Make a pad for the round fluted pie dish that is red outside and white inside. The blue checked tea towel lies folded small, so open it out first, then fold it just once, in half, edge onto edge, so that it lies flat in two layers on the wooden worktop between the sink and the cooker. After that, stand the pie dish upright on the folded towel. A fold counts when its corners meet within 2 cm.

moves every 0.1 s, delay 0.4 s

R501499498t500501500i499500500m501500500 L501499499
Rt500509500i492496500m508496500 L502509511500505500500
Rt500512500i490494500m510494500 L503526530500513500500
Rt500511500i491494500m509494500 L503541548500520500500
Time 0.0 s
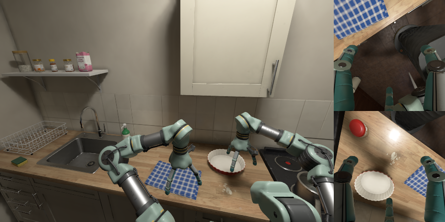C521 R593639415500600500403500523142t500418647i571541647m429541647e640597366 L511628374500600500597500477142t500582647i571459647m429459647e446593367

Rt500508499i491495499m509495499 L503549557500523500500
Rt500506500i491495500m509495500 L503551559500524500500
Rt500505500i491495500m509495500 L503551559501525500500
Rt500506500i490494500m510494500 L504550559501525500500
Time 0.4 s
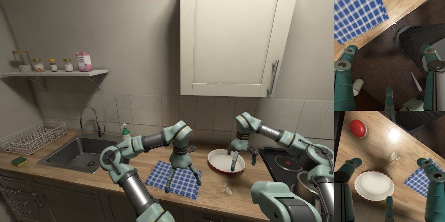C521 R593639414500600500403500523128t500428647i562536647m438536647e640597366 L512633380500600500595500469142t500582647i571459647m429459647e446594369

Rt500507500i490494500m510494500 L504550559502525500500
Rt500508500i490494500m510494500 L504550559501525500500
Rt500508500i490494500m510494500 L503550559501525500500
Rt500508500i490494500m510494500 L503549557501524500500
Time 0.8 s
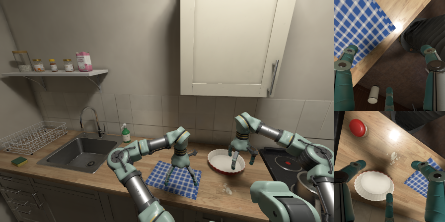C521 R593639415500600500403500523107t500436647i552530647m448530647e640597366 L513650401500600499583499444142t500582647i571459647m429459647e448603376

Rt500508500i490494500m510494500 L503547552502521500500
Rt500508500i490494500m510494500 L503543541502517500500
Rt500511500i495497500m505497500 L503538529501512500500
Rt500512500i496498500m504498500 L502532517501507499500
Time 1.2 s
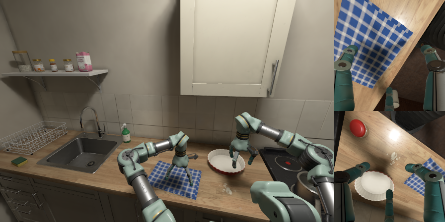C521 R593639415500600500403500523082t500445647i540523647m460523647e641597366 L515668421500600499563499422142t500582647i571459647m429459647e454610383

Rt500512500i498499500m502499500 L502529509
Rt500503499i493496498m507496498 L502521503
Rt500510497i484491494m516491494 L502512501501500500500
Rt500504499i496498499m504498499
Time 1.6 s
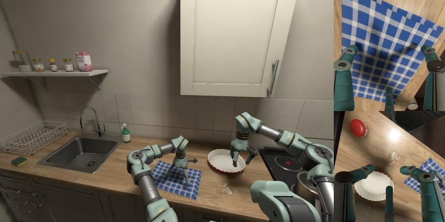C521 R593639415500600500403500523060t500457647i531518647m469518647e641597366 L516683435499600499547499412142t500582647i571459647m429459647e461618390

Rt500510498i492495497m508495497 L501500499
Rt500498502i509505503m491505503
hold
hold
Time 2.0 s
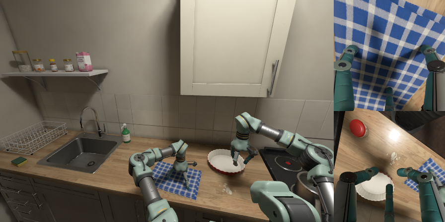C521 R593639415500600500403500523038t500467645i521512644m479512644e641597365 L517690437500600500545500411142t500582647i571459647m428459646e463622391

Lm502500500
R501498498
hold
Lm501499501
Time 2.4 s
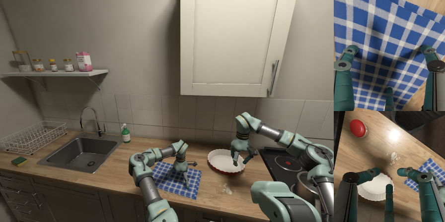C521 R593639415500600500403500523046t500468647i526515646m474515646e640597366 L517690437500600500545500411142t500582646i571459647m428459646e463622392

hold
Lm502500501
hold
R501499498 L502500498t500499500
L509501497
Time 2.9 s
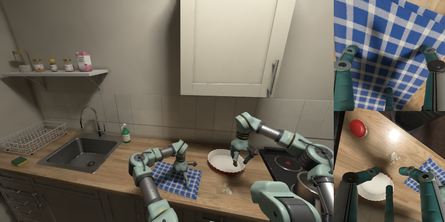C521 R593639415500600500403500523049t500467647i528516646m472516646e640597365 L517690437500600500545500411142t500582646i571459647m429459646e463622392

L517502495
L527502494m502500501
R502499499 L533502492
L536502491
L535502491
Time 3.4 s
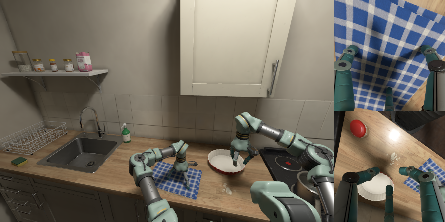C521 R593639414500600500403500523049t500467647i528516646m472516646e641597365 L518690437500600500545500411142t500582646i571459647m429458646e463622392

L524501493t500500501m503502502
L513501496i501502501
Lt500501501
Lt500501500i500502500
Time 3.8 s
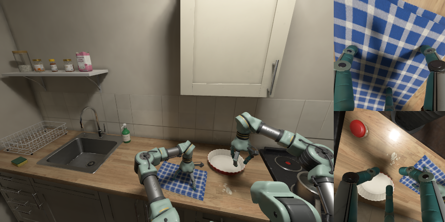C521 R593639414500600500403500523049t500467647i528516646m472516646e641597365 L528690435500600500545500411142t500581646i571458646m428458646e469622395

L501502498m502502501
R500500499500498500500 L501500498t500496499i496503499m505504500
R493505498500488500500 L499487497t500488499i489506500m511507500
R485511497500476500500 L495473497m510506500
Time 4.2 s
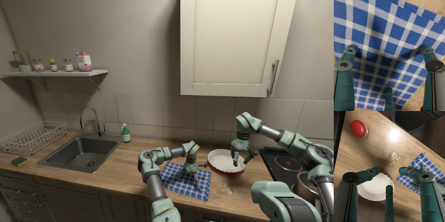C521 R593639414500600500403500523049t500467647i528516646m472516646e641597365 L532690434500600500545500411142t500582647i571459647m429458647e473622396

R473519495500467500500 L483461495t500490500i489506500m509506500
R465525494500465500500 L470459492500501500500t500493500i490506500m509505499
R455531493501466500500 L456461489t500494500i490506500m509505500
R449535493501468500500 L446464488500502500500t500495500i490506500m509505500
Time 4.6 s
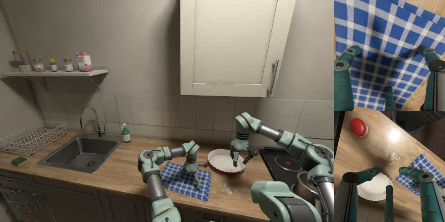C521 R592640414500600500401500516049t500467647i528516646m472516646e640597366 L532688433500600500545500411132t500574647i564463647m436463647e473622396

R445539493500469501500 L440465487500502500500t500494500i490506500m510506500
R445540493500469501500 L438465487t500493500i490506500m510506500
R445540493500469501500 L439465486500502501500t500492500i490506500m510506500
R446540493501469500500 L439465487500502501500t500491500i489506500m510506500
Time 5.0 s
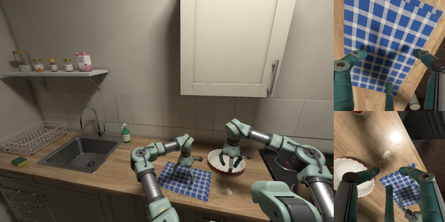C521 R579649414500600500403500476049t500467647i528516646m472516646e634601369 L521675432500600500544500410108t500564647i552470647m447469647e465615391

R446540493501469500500 L439466486t500491500i489506500m510506500
R448537493501471500500 L442468487499502500500t500492500i489506500m510506500
R463526494500480501500 L460477490t500490500i495502500m506503500
R481512496500490501500 L480487495t500488500i496502500m505503500
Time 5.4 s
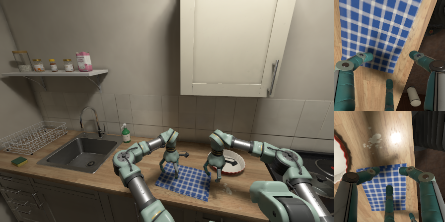C521 R560663412500600500419500442049t500467647i528516646m472516646e622609374 L500664428501600501542500409085t500556647i541477647m458476647e450610380

R497502499 L496495498t500488500m504502500
Lt500496499i493504498m507504498
Lt500487496i481511493m520512493
Lt500496499i497502499m504502499
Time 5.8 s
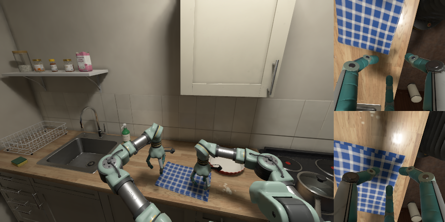C521 R543675411500600500440500420049t500467647i528516646m472516646e606616377 L481655425501600500540500408062t500545647i530482647m468481647e440607369

Lt500488498i491505497m510506497
L500498498t500503502i511494503m490494503
R500498498 L500497497i509495503
hold
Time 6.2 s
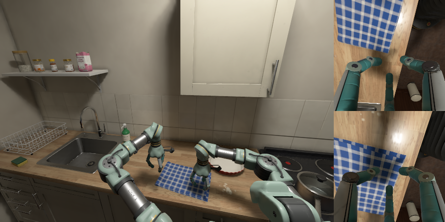C521 R544675411500600500441500419049t500467647i528516646m472516646e605617377 L481654425500600500540500408036t500532645i519489643m480489644e440606369

hold
hold
hold
R501514498
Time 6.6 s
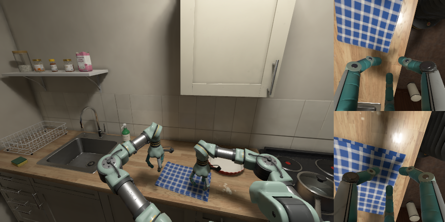C521 R543675411500600500441500419049t500467647i528516646m472516646e605617377 L481654425500600500540500408045t500532646i526485646m474485646e440606369

R502527498
R503535498
R503530499
R502523498
R501517498
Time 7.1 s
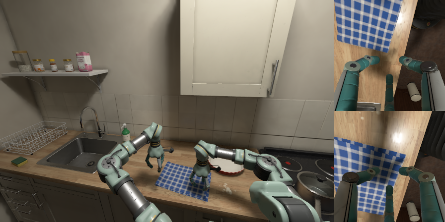C521 R543677411500600500441500419049t500467647i528516646m472516646e605617377 L481654425500600500540500408049t500533646i528483647m472484646e440606368

R501510498
hold
hold
hold
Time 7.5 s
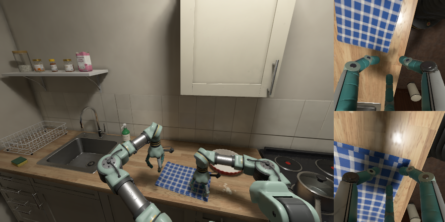C521 R543688411500600500441500420049t500467647i528516646m472516646e606625378 L481654425500600500540500408049t500533646i528483647m472484646e440606369

R501499499
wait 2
Rt500506499i497498500m504498500
hold
Rt500505500i496498500m504498500
Rt500504500i496498500m504498500
Rt500504500m504498500
